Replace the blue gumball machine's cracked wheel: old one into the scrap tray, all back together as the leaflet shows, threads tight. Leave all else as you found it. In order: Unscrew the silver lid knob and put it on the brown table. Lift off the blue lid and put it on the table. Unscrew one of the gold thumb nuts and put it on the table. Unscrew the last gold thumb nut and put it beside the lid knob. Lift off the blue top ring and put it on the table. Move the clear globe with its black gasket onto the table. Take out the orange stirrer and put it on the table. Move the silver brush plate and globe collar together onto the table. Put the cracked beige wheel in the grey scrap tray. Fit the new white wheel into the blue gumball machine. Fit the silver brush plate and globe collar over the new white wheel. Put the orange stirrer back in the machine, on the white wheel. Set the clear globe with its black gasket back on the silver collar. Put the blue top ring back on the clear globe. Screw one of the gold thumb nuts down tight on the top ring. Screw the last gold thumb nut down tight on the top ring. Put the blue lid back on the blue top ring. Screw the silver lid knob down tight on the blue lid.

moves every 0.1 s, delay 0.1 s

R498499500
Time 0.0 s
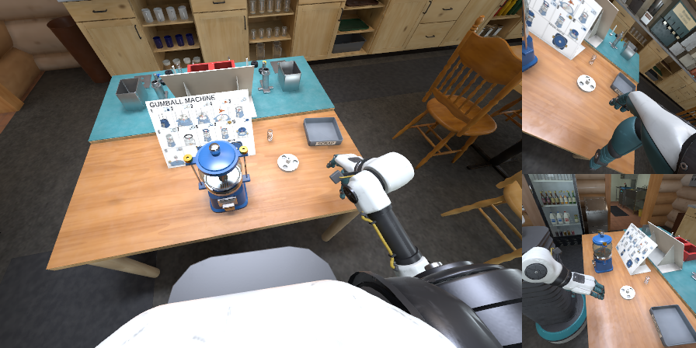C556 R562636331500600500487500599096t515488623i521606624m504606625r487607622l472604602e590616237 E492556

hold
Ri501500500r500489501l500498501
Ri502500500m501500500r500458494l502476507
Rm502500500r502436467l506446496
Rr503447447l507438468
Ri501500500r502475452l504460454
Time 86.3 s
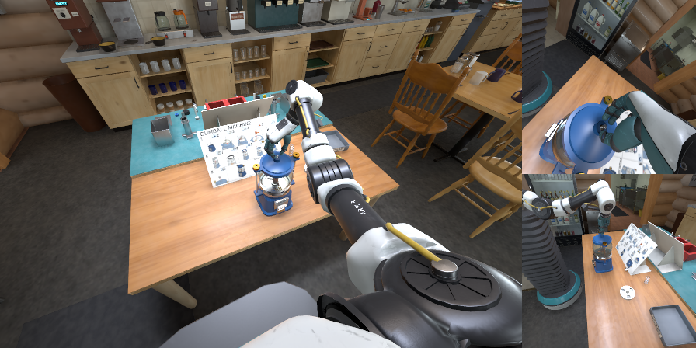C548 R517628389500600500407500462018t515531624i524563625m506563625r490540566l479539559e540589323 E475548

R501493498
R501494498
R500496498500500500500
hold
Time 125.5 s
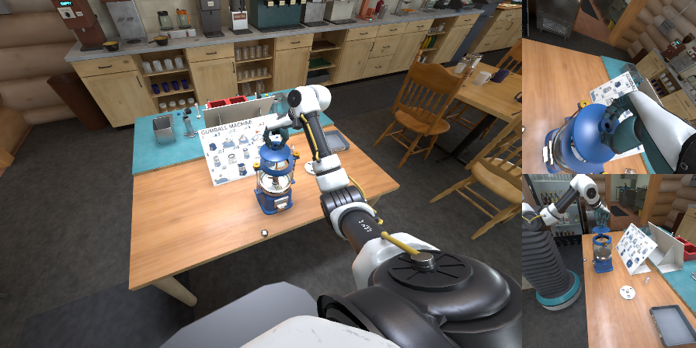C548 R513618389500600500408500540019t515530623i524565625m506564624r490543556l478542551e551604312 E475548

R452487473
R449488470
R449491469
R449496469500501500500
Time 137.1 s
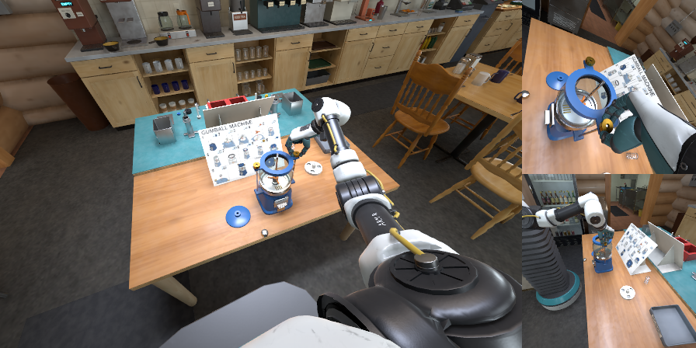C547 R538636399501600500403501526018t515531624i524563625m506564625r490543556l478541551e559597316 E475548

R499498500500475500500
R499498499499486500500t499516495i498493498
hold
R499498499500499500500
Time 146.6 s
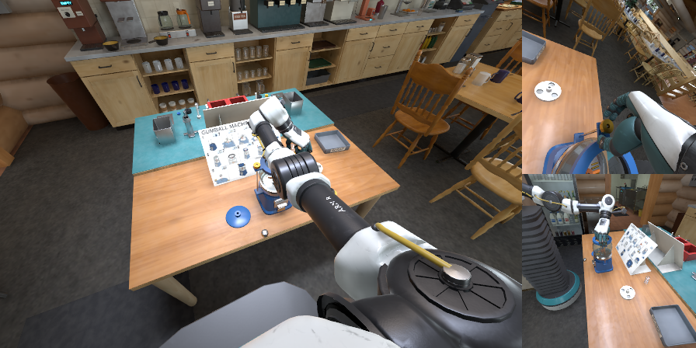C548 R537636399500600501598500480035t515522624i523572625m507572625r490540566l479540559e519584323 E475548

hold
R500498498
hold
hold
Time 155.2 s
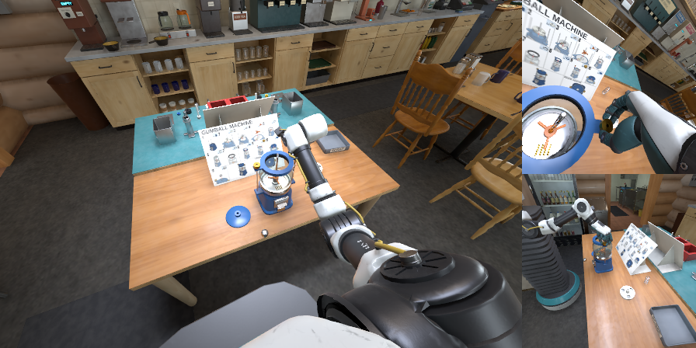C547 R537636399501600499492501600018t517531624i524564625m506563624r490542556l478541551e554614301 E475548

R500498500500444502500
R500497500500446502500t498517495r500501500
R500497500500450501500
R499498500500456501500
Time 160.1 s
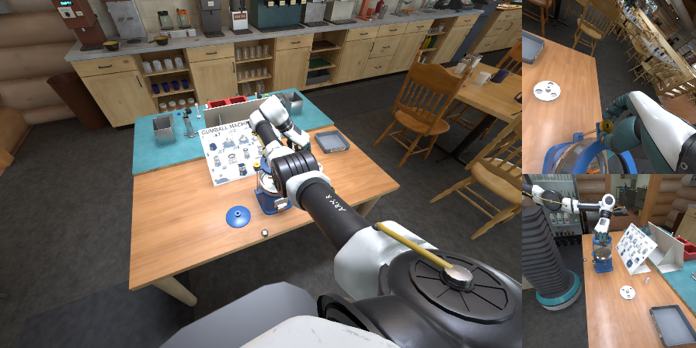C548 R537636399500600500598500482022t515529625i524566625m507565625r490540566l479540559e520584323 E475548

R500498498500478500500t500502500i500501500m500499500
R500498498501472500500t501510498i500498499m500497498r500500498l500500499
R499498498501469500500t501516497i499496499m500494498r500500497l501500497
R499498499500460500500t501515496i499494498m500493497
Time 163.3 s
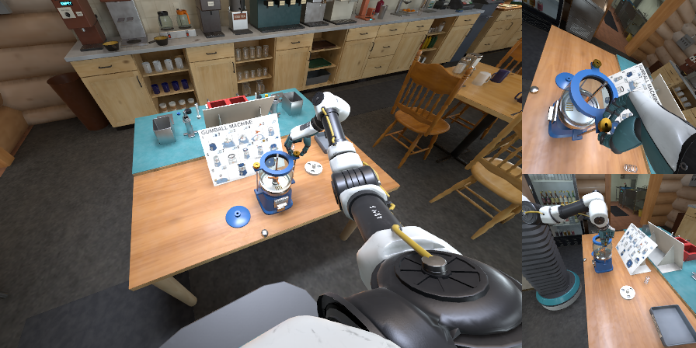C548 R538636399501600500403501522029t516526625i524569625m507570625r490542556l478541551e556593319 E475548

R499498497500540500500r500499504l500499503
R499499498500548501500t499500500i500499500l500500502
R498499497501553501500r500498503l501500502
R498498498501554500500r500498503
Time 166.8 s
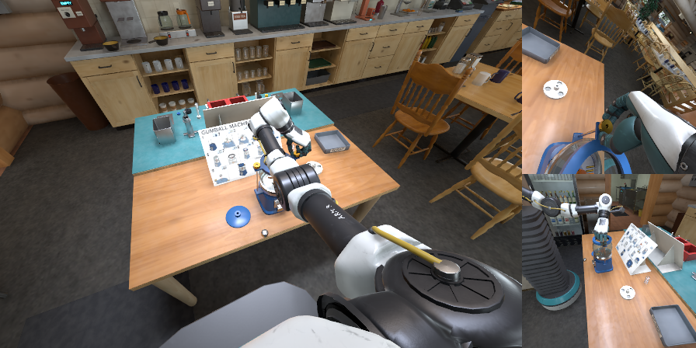C548 R537636399499600500600501501020t516529624i524564625m506563625r490540565l479539559e521592320 E475548

R500498498500457500500r500500497l501501497
R500498499500449500500t500512497i499493498m500493497r500500497
R500498499500443500500t500511497
R500498499500440500500t500513496m500492497r500500497l500500498
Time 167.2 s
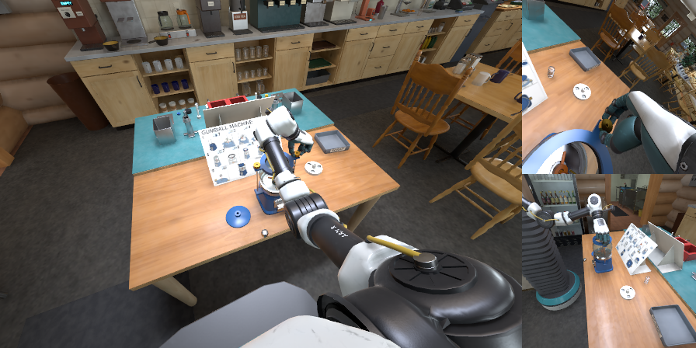C548 R538636399499600499582501557018t516530624i524563625m506563625r490540561l479540555e529608309 E475548

R500498498501440500500t501515496i498493498l500500498
R500498498501440500500t501517495i498492498m499491497r500501497l500500498
R500498499500440500500t501518494i498491497r500501497l500501498
R500498499500441500500l500501498
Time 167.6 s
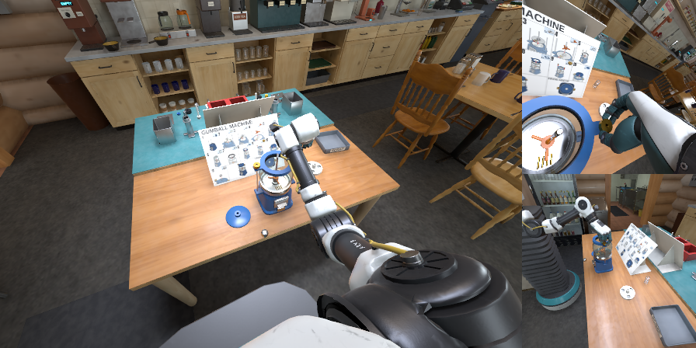C547 R537636399500600500515500599018t516530624i524564625m506563625r490540559l479540553e546615301 E475548

R500498499500441501500r499501498
R500498498500443501500
R500498499499445501500
R500498499499447501500t499517495r500502499l500501499
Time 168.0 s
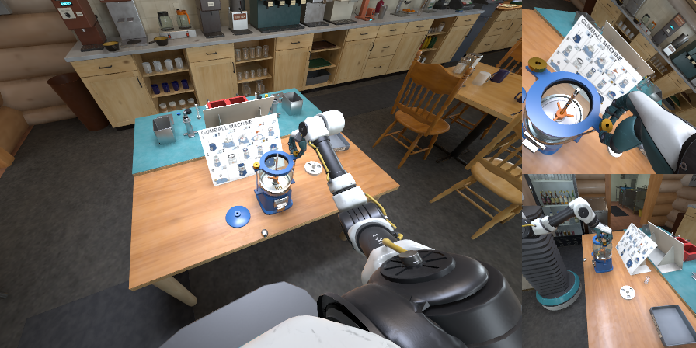C548 R537636399501600500442501581017t516531624i524564625m505563625r490541556l478541552e562609303 E475548

R500498499499451501500
R500498498500456501500
R500498498500460500500
R500498498499466500500
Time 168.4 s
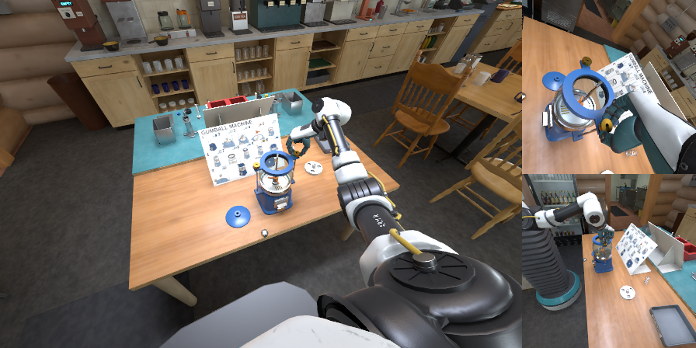C548 R538636399501600500405500531017t516531624i524564625m505563625r490543556l478542551e560598314 E475548

R499498498499472500500
R499498498500482500500
R499498497500491500500t499514496i499492498m501493497
Rt499516495i498491498m501492497
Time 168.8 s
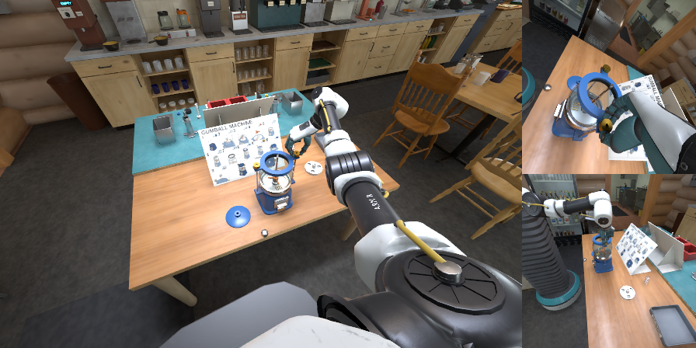C548 R538636399500600500400500498018t516531624i524563625m505562625r490543556l478542551e551585324 E475548

Rt499517494m500491496
Rt499514496i498492498m500492497
Rt499510497i499495498m500495498
Rt500503499i500498499m500498499
R500499498500503500500t500499500i500501500m500501500
R500499498500512500500t500497500i500503500m500503500
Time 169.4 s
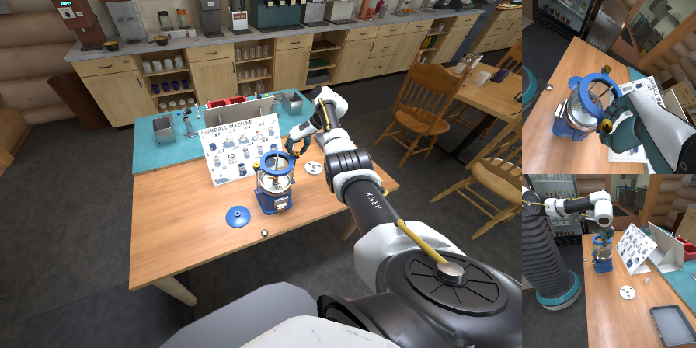C548 R538635399500600500400500497019t515529624i524564625m506563625r490543556l478542551e550584325 E475548

R500498498500521500500t500495500i500506500m500506500
R500498498501526500500t500493500i500508500m501509500r500499502l500499501
R500497498501527500500i500506500m501506500r500498506l500498503
R499498498500533500500t500497500i500502500r500498505l500498505
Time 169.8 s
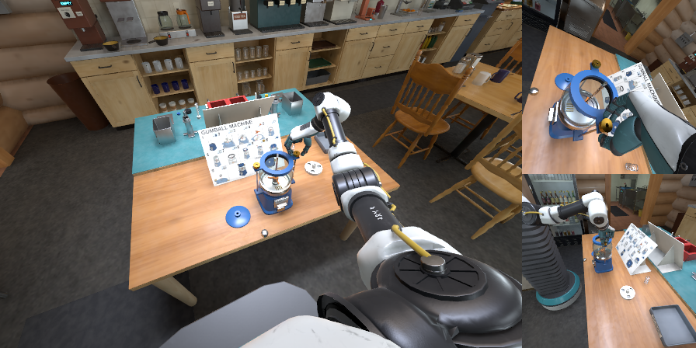C548 R538636399500600500403500524032t515524624i524571625m506571625r490542556l478542551e557593318 E475548

R498498498500542500500r500498507l501499503
R498499498500549500500l501499505
R498498498501553500500r500500504l501499504
R498498498501555500500r500500502
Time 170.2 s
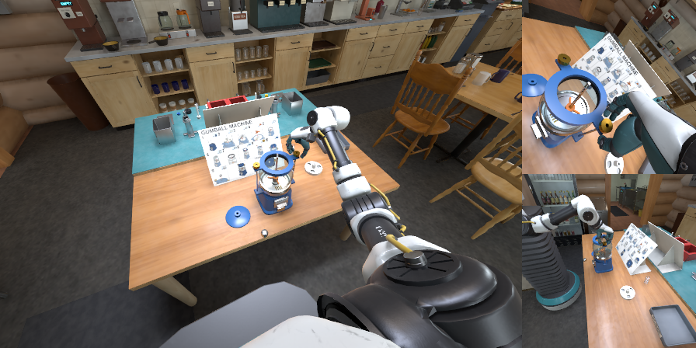C548 R538636399501600499431501573035t515522624i524571625m507572625r490540564l479540557e564605308 E475548

R498498499500557500500l500500502
R499499499500559500500r500500501
R499499499500561500500
R499499499500561499500
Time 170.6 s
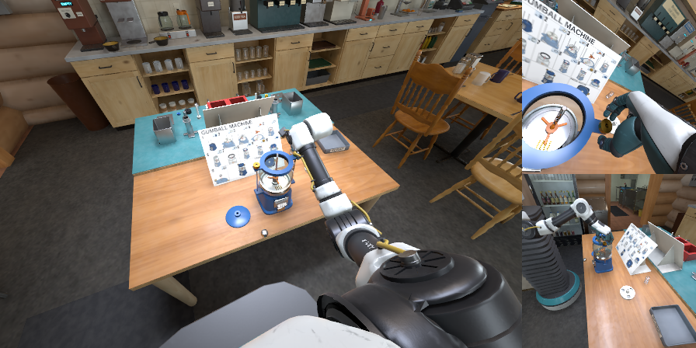C547 R537635399499600500501500600035t515522624i524571625m507572625r490540566l478539559e554614301 E475548

R499499499499561499500
R499499499499560499500
R499499498499561499500
R499498498499559499500
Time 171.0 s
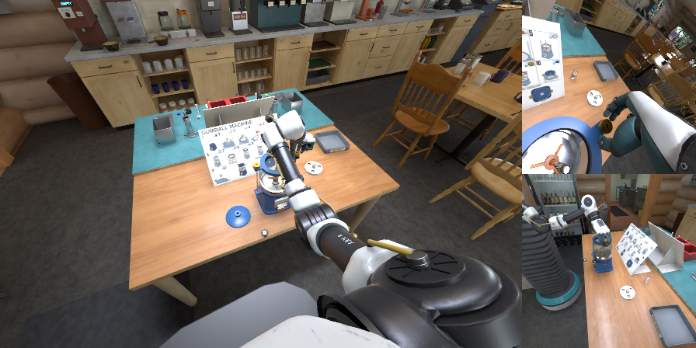C547 R538636399499600500573501568035t515522624i524571625m507572625r490540566l478539559e535613305 E475548

R498497498499552499500
R499497499499544499500
R499498498500539499500
R500497497500532499500
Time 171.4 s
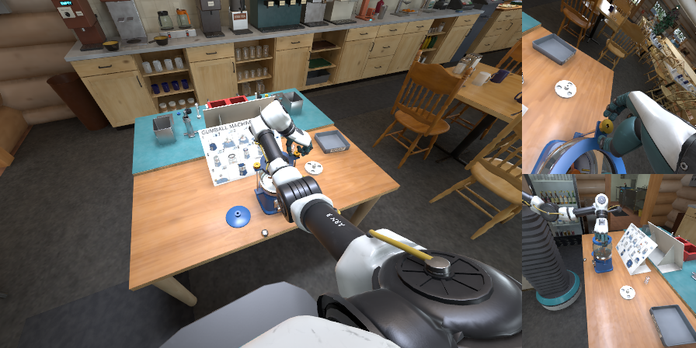C548 R538636399499600500600501508035t515522624i524571625m507572625r490540566l478539559e523599316 E475548

R499497497500525500500
R500497498500514500500
R500497498
hold
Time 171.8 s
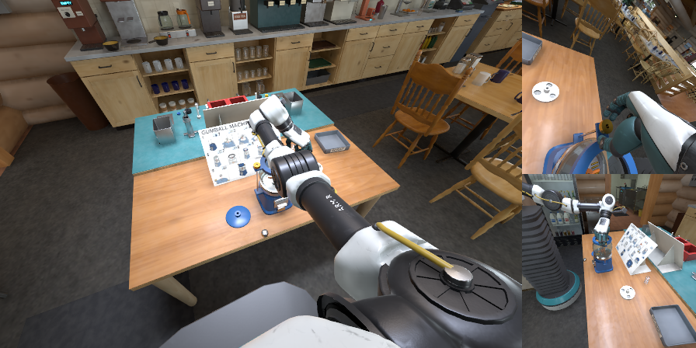C548 R538636399500600501598500479035t515522624i524571625m507572625r490540566l478539559e519584323 E475548

hold
hold
Rt500511500i500489500m500488500
R499498498500499500500
R499498498500498500500t500502500i499500500m500499500
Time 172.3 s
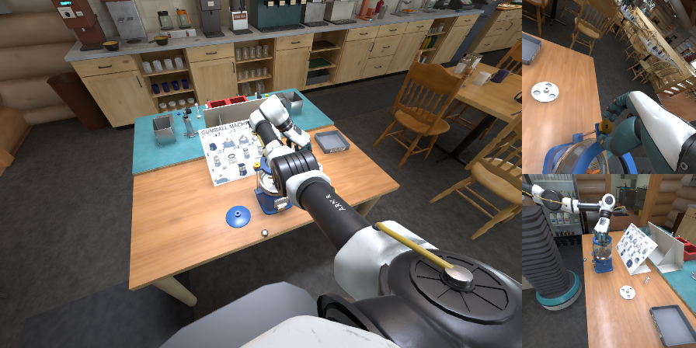C548 R538636399500600500598500479026t515526624i524567625m507567626r490540566l478539559e519584323 E475548

R500498497500498500500t501506498i499500499m499500498r500500499l501500499
R500498498500498500500t502514496i499496498m499496497r500500497l501500497
R500498498500496500500t502519494i499492498m499492497
R500498498500487500500i499493498r500500497
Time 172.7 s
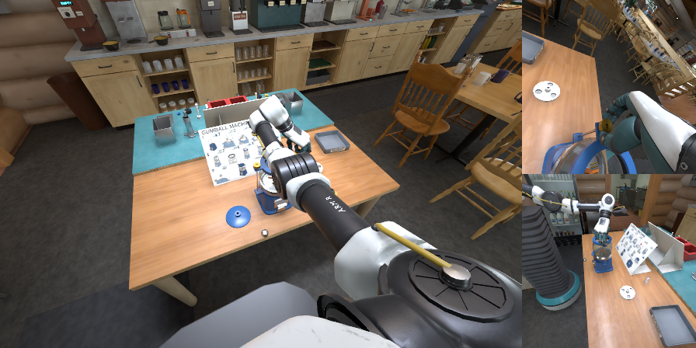C548 R537636399500600500598500482020t515530624i524565625m506564624r490540564l479539558e520585323 E475548

R501498498500477500500t502518495i499491498m500493498r500500497l500500498
R501497498500470500500l500500498
R501498498500466500500r500500497l500500498
R500498498501457500500t501518494r500500497l501501498
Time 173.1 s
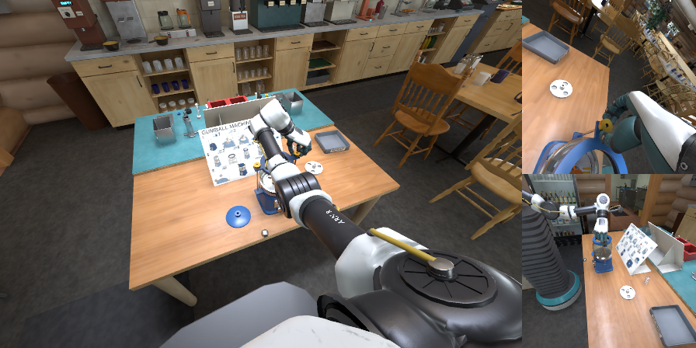C548 R538635399500600500599500513018t516530624i524564625m506563624r490540561l479539555e523596317 E475548

R500498499501449500500l501501498
R500498499500443500500r500501497l500501498
R500498499500441500500
R500499499500440500500
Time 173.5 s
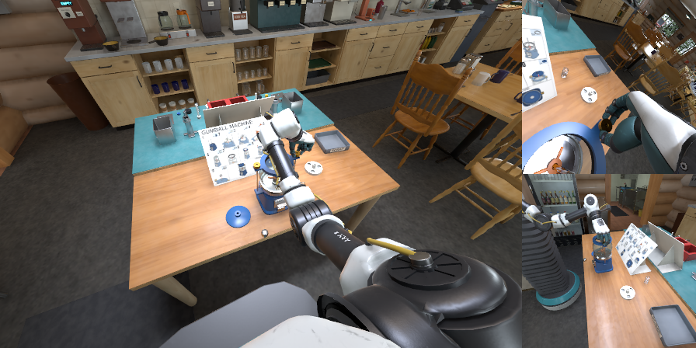C547 R538635399500600499569501572018t515531624i524564625m506562624r490541558l479541553e532611307 E475548

R500499499501440500500r499501499l500501499
R500499499500439501500
R499499499500440501500
R499498499499441501500r500501499l500500499
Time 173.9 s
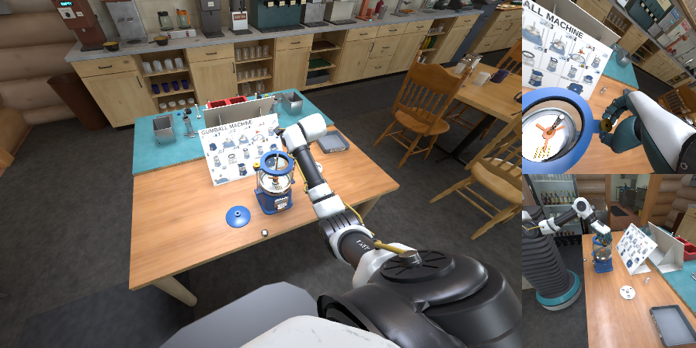C547 R538635399501600500496500600018t516531624i524565625m506563624r490541557l478542552e551615301 E475548

R499498499500442501500
R499498499499444501500
R499498499499447501500
R499498499499451501500
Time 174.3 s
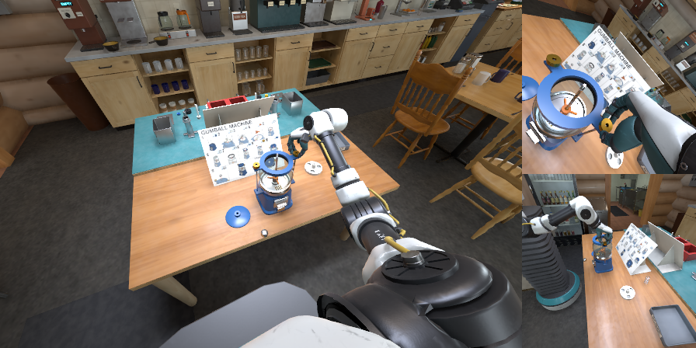C548 R537635399502600500428501569018t515531624i524565625m506563624r490542556l478541551e563607306 E475548

R499498498500457501500
R499498498500460501500
R499498498500465501500
R499498498500472500500
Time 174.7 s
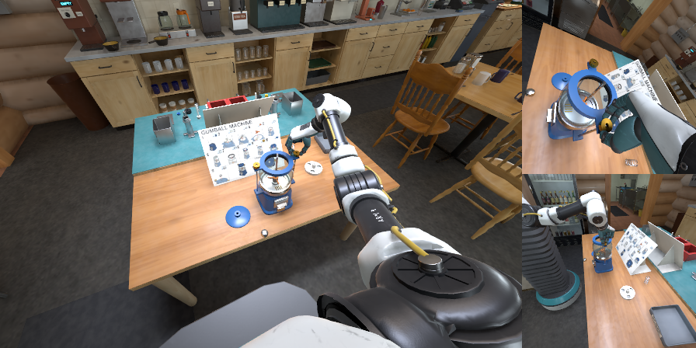C548 R538635399500600500402500519018t515531624i524565625m506563624r490542556l478541551e558595317 E475548

R498498497500482500500
R498498497500491499500
hold
hold
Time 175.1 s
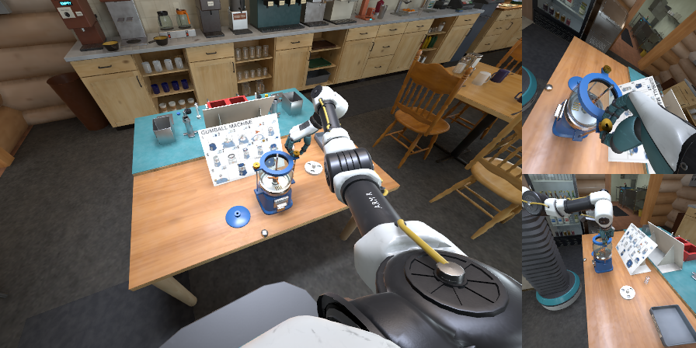C548 R537635399500600500400500497018t515531624i524564625m506563624r490542556l478541551e550583325 E475548

Rt502516495m500494498r500501500
R499498497500501500500t501508498i499496499m500497499
R499499497500504500500t500499500i500501500m500501500r500499500
R499499497501512500500t500498500i500503500m500503500r500499500
R499499497501521499500t500496500i500505500m500505500
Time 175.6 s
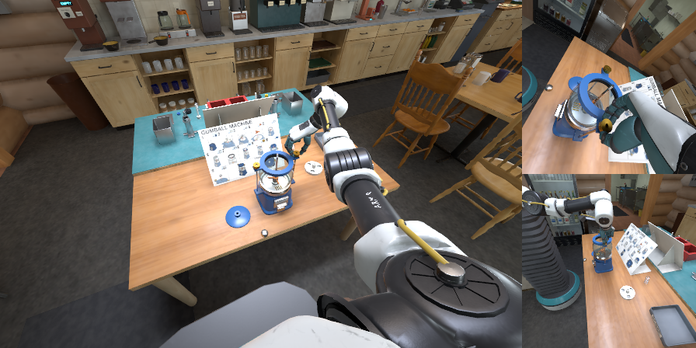C548 R537635399500600499400500498019t515529624i524564625m506563624r490543556l478541551e550584325 E475548

R500499497500527500500t500494500i500506500m500507500r500499502l500499502
R500498498500529500500t501494500m500506501r500499503l500499503
R500498498500535500500t501496500r500499507l501498506
R499498498501543500500r500499506l501500504
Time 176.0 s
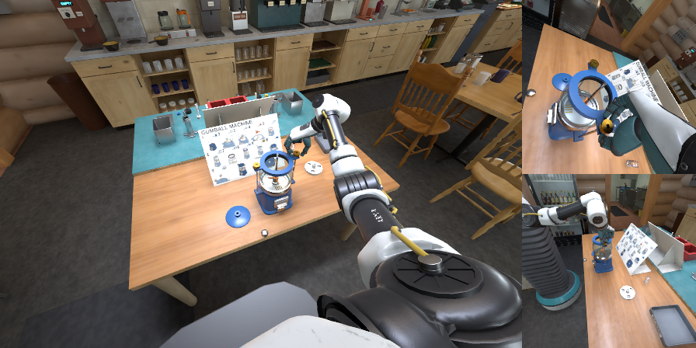C548 R537636399500600499404501529032t514523624i524570625m506570624r490541558l478541552e559596316 E475548

R498498498501550500500l501500502
R499498498501554500500r500500502l500500502
R498498499500555501500r500500502
R498499499500557500500r500500502
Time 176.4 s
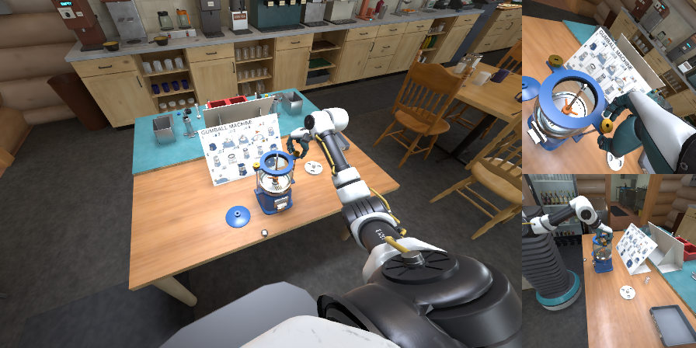C548 R537635399501600499440501580035t515522624i524571625m506571625r490540564l479540556e563608305 E475548

R499499500500559500500r500500502l500500502
R499499499500560499500
R499498499500561499500
R499498499500561499500
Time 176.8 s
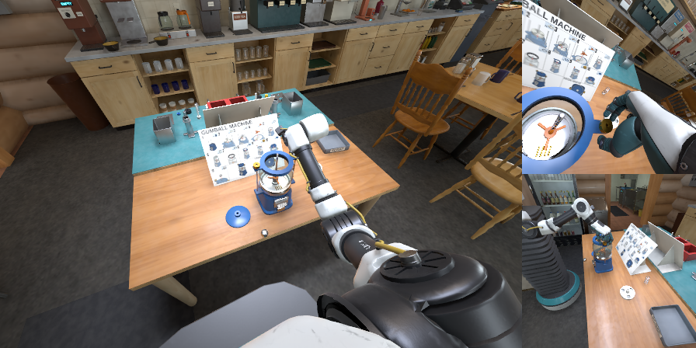C547 R537636399499600500513500599035t515521624i524571625m506571625r490540566l478540559e549615301 E475548

R499498499499561499500l501499500
R499498499499561499500
R499498498499558499500
R499497498499551499500
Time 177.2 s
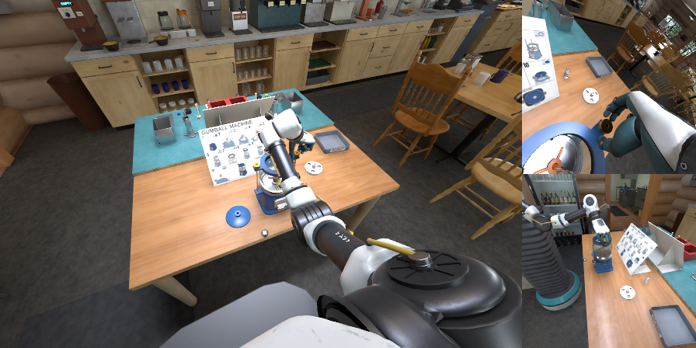C547 R538636399498600500580501559035t515521624i524571625m506571625r490540566l479539559e531610308 E475548

R500497497499544499500
R500497498500539499500
R500498497500532499500
R499497498500523500500
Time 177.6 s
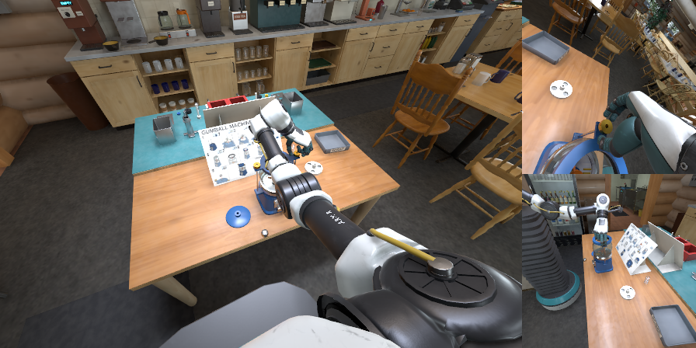C548 R538636399500600500600500501035t515521624i524571625m506571625r490540566l479539559e522594318 E475548

R499498498500513500500
hold
hold
hold
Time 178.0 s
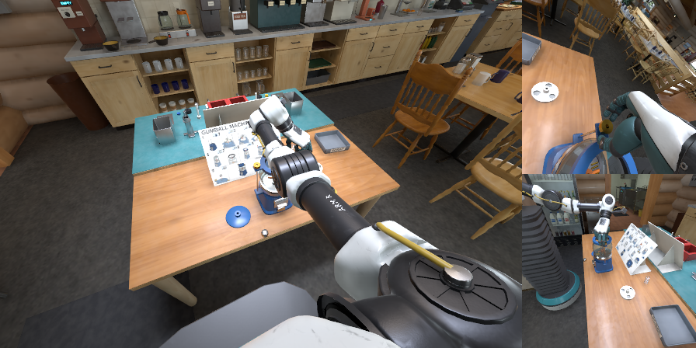C548 R538636399500600500598500479035t515521624i524571625m506571625r490540566l479539559e519584323 E475548

R499497498500499500500t500507500i500494500m500493500
R499497498500498500500t500511500i500489500m500489500
R500498498t500506500i500495500m500495500
R500499498500498500500t500505499m500499499r500500499
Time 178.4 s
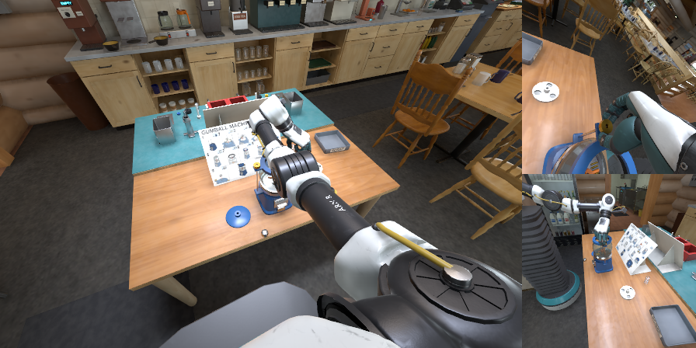C548 R538635399500600500598500480022t515527624i524564625m506564626r490540566l479539559e519584323 E475548

R500499498500498500500t501511497i499498499m500497498r500500497l500501498
R500499498500496500500t501518494i499493497m500493496l501500497
R501498498500487500500m500493497r500500497
R501498498500476500500t501518495i499491498m500491497r500500497l501500498
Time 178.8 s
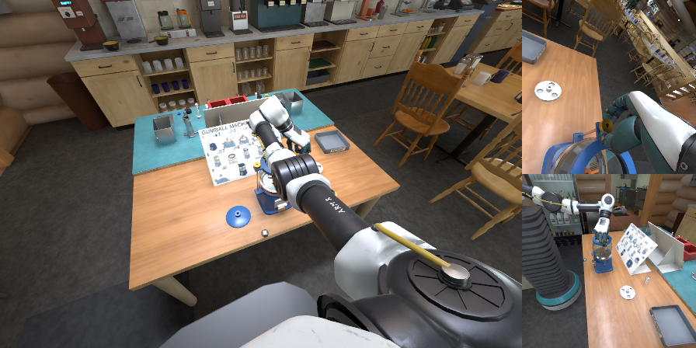C548 R538636399500600500599500485019t516530624i524564625m506564624r490540564l479539557e520586322 E475548

R501498497500469500500r500500497l500500498
R501498498500464500500i499492498r500500497l500500498
R501498498500456500500t501518494r500500497l500500498
R501498498500448500500
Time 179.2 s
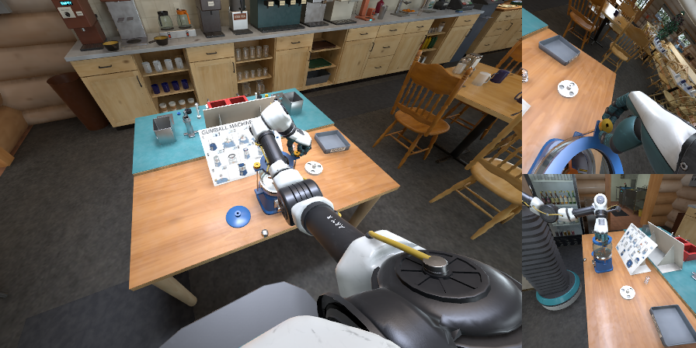C548 R538636399499600500596501527019t516529624i524563625m506563624r490540560l479539555e524600315 E475548

R501498498501442500500m500493497r500501497l500501498
R500498499501440500500
R500498499501440500500
R500498499500440500500t500518494r499501499l500501499
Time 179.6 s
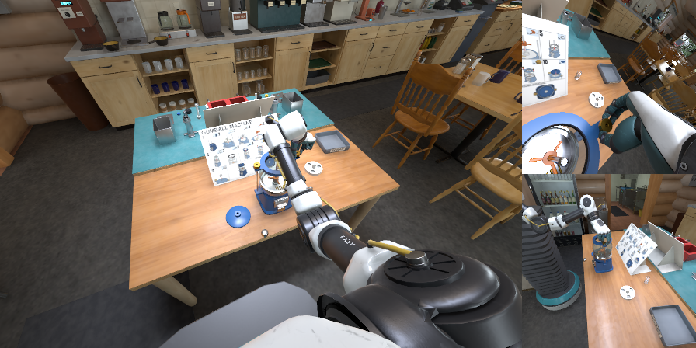C547 R538636399500600499551501586018t517530624i524564625m507562624r491541557l479540552e537614304 E475548

R499498499500440500500
R499498499500440501500
R499498499500441501500r500501499l500501499
R499498498500442501500
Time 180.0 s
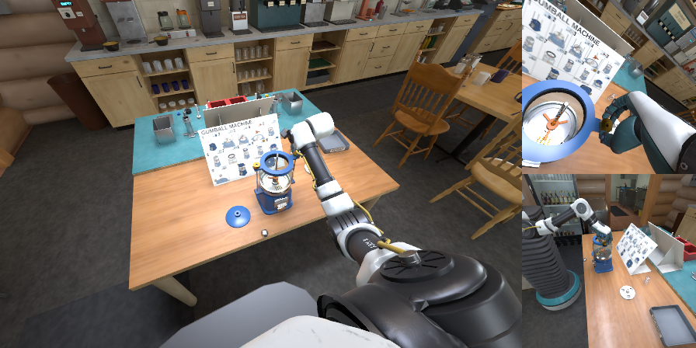C547 R538636399501600499475501597018t516530624i524564625m507563624r490541557l478541552e555614301 E475548

R498498498500445501500
R498498498500447502500
R498498498500451501500
R499497498500455501500
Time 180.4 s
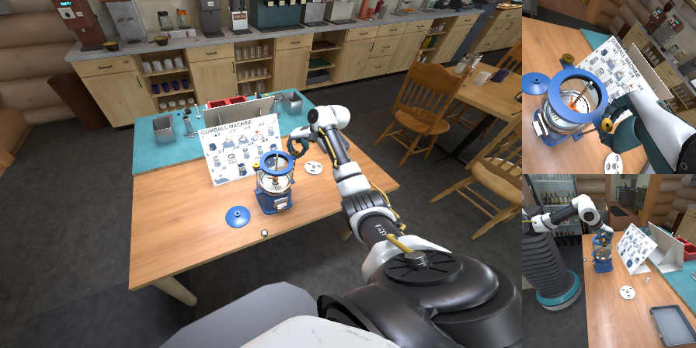C548 R537635399501600500417501555018t516530624i524564625m507563624r490542556l478542551e563604308 E475548

R499498498500459500500
R499497498500466501500
R499497498500473500500
R499496497500484500500
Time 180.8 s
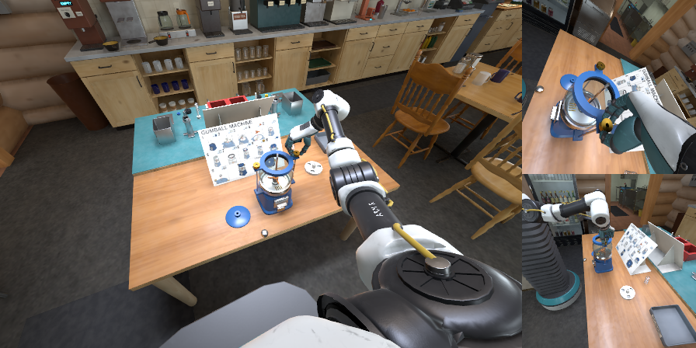C548 R538635399500600500400500507018t515530624i524564625m507563624r490542556l478542551e555591320 E475548

R499494497
R499494497
R499493498
hold
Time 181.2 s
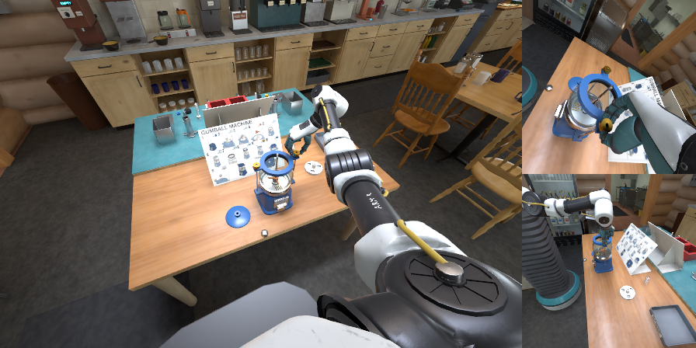C548 R537634399500600500400500497018t515530624i524564625m507563624r490542556l478542551e551584324 E475548

Rt501515496r500501500
Rt501511497i498494498m499495498
hold
hold
